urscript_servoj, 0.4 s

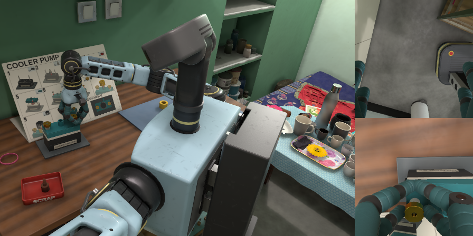R joints 77 34 -68 81 -104 103 160, 547 -188 117, 0 0 -100, 47 89 0, 0, tips 18 -4 130, 19 7 131, -19 18 131, -19 -17 131. L joints 31 119 -26 111 -64 88 -83, 337 472 221, 0 0 -100, 0 -100 0, 112, tips 19 66 131, 19 -66 131, -19 -66 131, -19 66 131. Torso joints 636. Base. Camera -160 576 811, 32 -78 -55, -89 -44 11
servoj([1.3388, 0.6017, -1.1786, 1.4059, -1.8075, 1.7913, 2.7948]) # right
rq_move(255) # right
set_thumb([0.018, -0.004, 0.130]) # right
set_index([0.019, 0.007, 0.131]) # right
set_middle([-0.019, 0.018, 0.131]) # right
set_ring([-0.019, -0.017, 0.131]) # right
servoj([0.5334, 2.0804, -0.4608, 1.9448, -1.1188, 1.5287, -1.4543]) # left
rq_move(0) # left
set_thumb([0.019, 0.066, 0.131]) # left
set_index([0.019, -0.066, 0.131]) # left
set_middle([-0.019, -0.066, 0.131]) # left
set_ring([-0.019, 0.066, 0.131]) # left
set_torso([0.636])
set_base([0.000, 0.000, 0.0000])

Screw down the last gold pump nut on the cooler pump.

servoj([1.3421, 0.5979, -1.1724, 1.4045, -1.8081, 1.7986, 2.8616]) # right
set_thumb([0.018, 0.005, 0.126]) # right
set_index([0.019, -0.007, 0.123]) # right
set_middle([-0.019, 0.003, 0.125]) # right
set_ring([-0.019, -0.001, 0.124]) # right
servoj([0.5373, 2.0828, -0.4646, 1.9466, -1.1175, 1.5277, -1.4556]) # left
set_base([0.000, 0.000, 0.0004])
